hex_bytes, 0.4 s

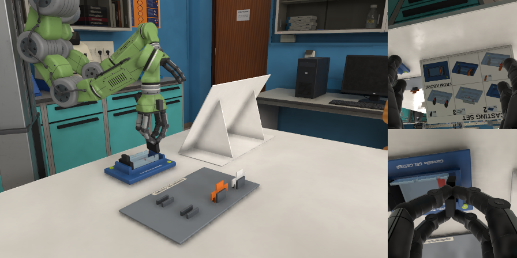R -135 303 945, 0 100 0, 74 0 68, 0, tips 20 -6 145, 18 7 145, -18 6 145, -18 -10 146. L -117 168 1349, 37 85 -38, 78 -6 62, 126, tips 18 74 147, 18 -74 147, -18 -74 147, -18 74 147. Base. Camera 1297, 0 28 96, 100 0 0

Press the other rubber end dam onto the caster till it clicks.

7F18238128AB7E66FDFFF8008008008008008008008008008008008007FD7FD7F8800800800000800800800800800800800800800800800800800800800
